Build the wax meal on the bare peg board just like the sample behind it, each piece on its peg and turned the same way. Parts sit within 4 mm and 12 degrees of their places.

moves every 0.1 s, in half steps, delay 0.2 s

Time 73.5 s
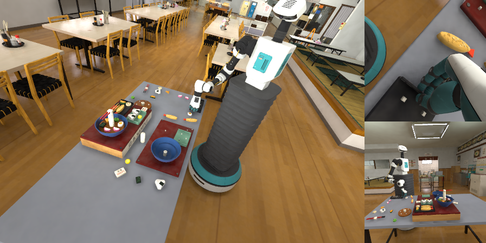C540 R565704538506593537485537408002t515538625i521556625m504555625r487552622l472552609e621640596

Rt505541476i498477488
R500492498r501494497
R498480496502502500500i499477489
R494470494502508500500
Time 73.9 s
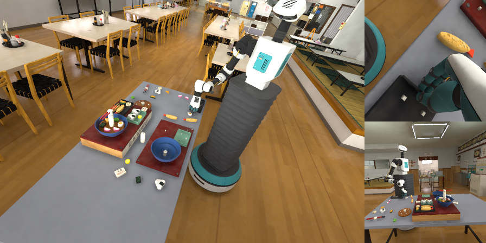C540 R565704538506593536485537408000t516540625i522556625m505555625r487550622l472552609e620640596

R491464487502518500500
R485462481502526500500
R479466477502534500500
R475472475504538498500
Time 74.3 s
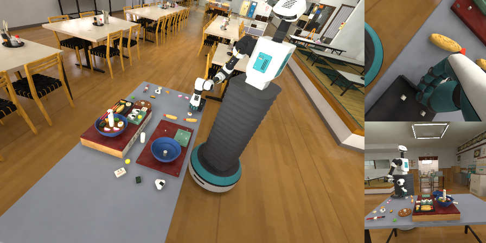C540 R563699537509593536478537410000t517540625i522556626m505555625r488550621l472552609e619639597

R475478475504540498500
R475480475502540498500
R475480477502540500500
R475482477502538500500
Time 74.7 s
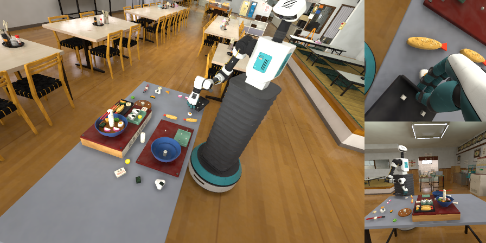C540 R558694532520593532453538420000t517540625i522556626m505555625r488550621l472552609e616642591

R475484477504538498500
R477486477502538498500
R477488477502540498500
R477488477502540498500
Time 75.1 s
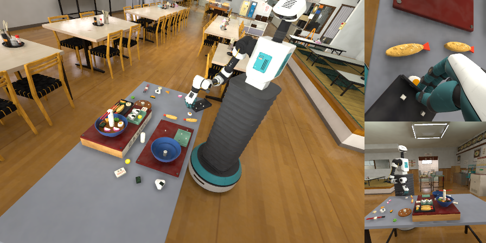C540 R554691528528592527433539436000t517540625i522556626m505555625r488550621l472552609e614645584

R477488477502538498500
R477488477502538500500
R477490477502540500500t503540477i497476488r501496498
R477490477502540498500
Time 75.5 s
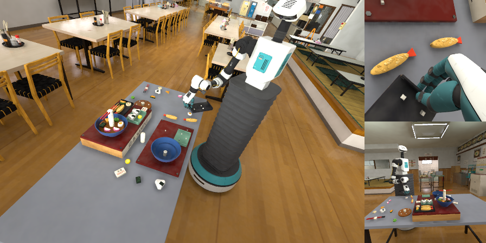C540 R549689523535592518419539457000t517540625i522556626m505555625r488550621l472552609e612647576

R477490477502538498500
R477490479502538498500
R477492479500540498500
R479492479500540498500
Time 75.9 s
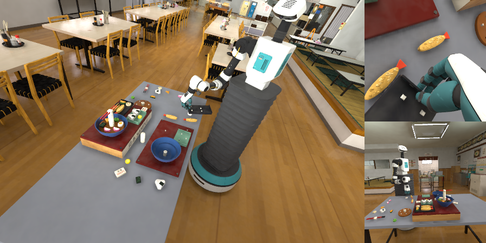C540 R544688518539592509410540481000t517540625i522556626m505555625r488550621l472552609e609648568

R479490477500540498500
R479492479500538498500
R479492479500538498500
R479494479500540498500
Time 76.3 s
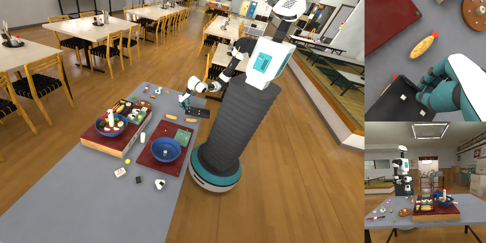C540 R540687514540591499409540503000t517540625i522556626m505555625r488550621l472552609e607648563

R479492477500540498500
R479494479500538498500
R479494479498538498500
R479494479498540500500t502540477i497475487r500497499
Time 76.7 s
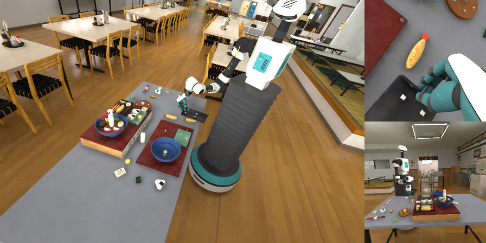C540 R535687509539591486414541531000t517540625i522556626m505555625r488550621l472552609e603648554

R481494479498540500500
R481494479500538498500
R481494477500538498500m500490495r501495498
R481496477498540498500
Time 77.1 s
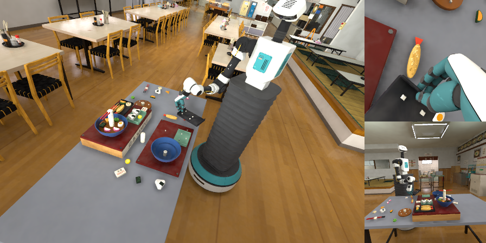C540 R531686506534591477424541550000t516540625i522556626m505555625r488550622l472552609e601647549

R481496479498540500500
R481496479498540500500
R481496479498540500500
R483496479498538498500
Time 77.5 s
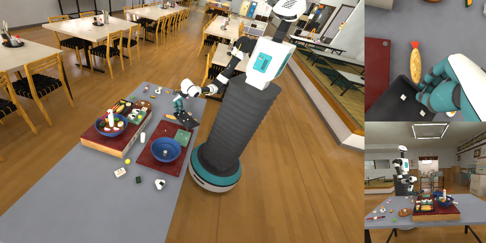C540 R527686501527591468441542569000t516540625i522556626m504554625r488550622l472552609e597645543

R483496479498538500500
R481498477498540500500
R483500477498540500500
R483498479496538500500
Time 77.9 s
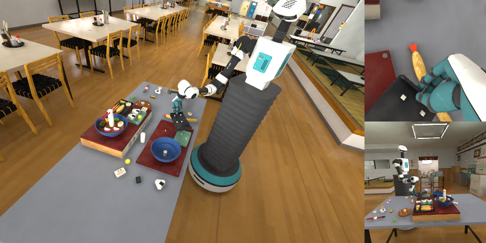C540 R522687496516591461465542583000t516540625i522556626m504554625r488550621l472552609e592641536

R483500479496538500500
R481500479498540500500
R483502477498540500500
R483504479498536502500
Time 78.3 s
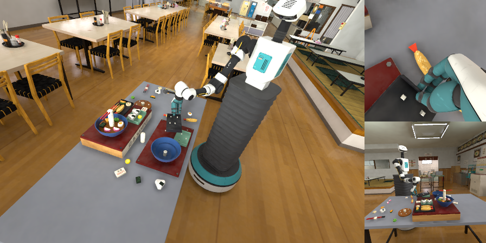C540 R518688492507590457486543589000t516540625i522556626m504554625r488550621l472552609e589639532

R487508481498532502500
R489512485498528500500t501540477i498474487m500491496
R493520488498520500500
R496520494498512500500
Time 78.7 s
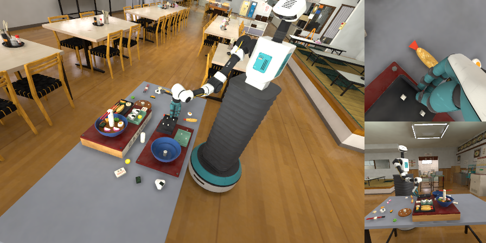C540 R514690488496590457508543590000t516540625i522556626m504554625r488550621l472552609e585635526

R500518498498504502500
R502508500
hold
R504496500
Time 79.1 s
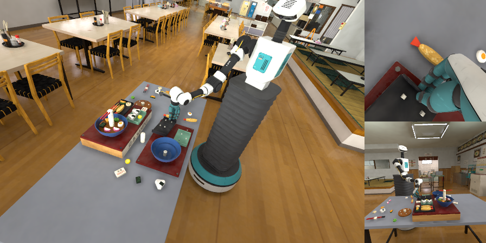C540 R512695486492590457514544589000t516540625i520556626m504554625r488549621l472552609e583633524

hold
Ri499473486r500497499
hold
hold
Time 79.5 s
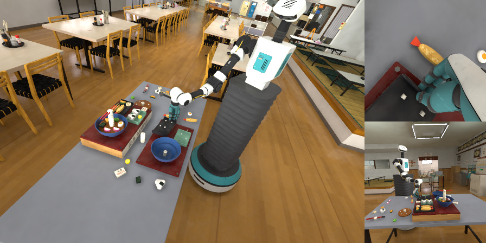C540 R513695486492590457514544589000t516540625i520556626m504554625r488549621l472552609e583633524

Rr501498499
R504494502
hold
Rt501539478r500496498
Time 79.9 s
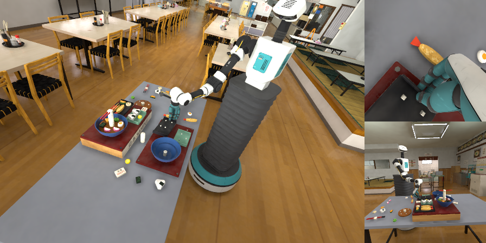C540 R512695486492590457514544589000t516540625i521556626m504554625r488550622l472552609e583633524

hold
hold
R502496500502498502500
R502500500506496500500
R502506498510494501500
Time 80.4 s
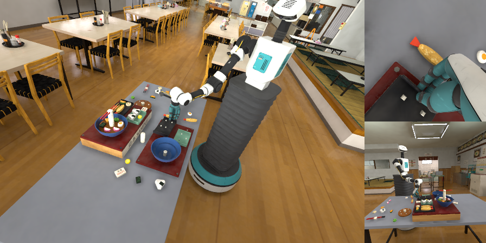C540 R513695487492590457514544589000t516540625i521556626m504554625r487550622l472552609e583633524

R502508498512494501500
R502506498512494501500
R502506500
R502506500
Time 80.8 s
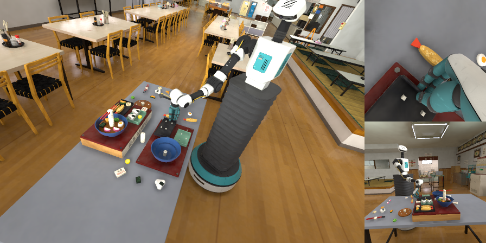C540 R513697487494593463511538592000t516540625i521556626m504554625r487550622l472552609e582631521

R504508502500500502500
R504506500
R504508500
hold
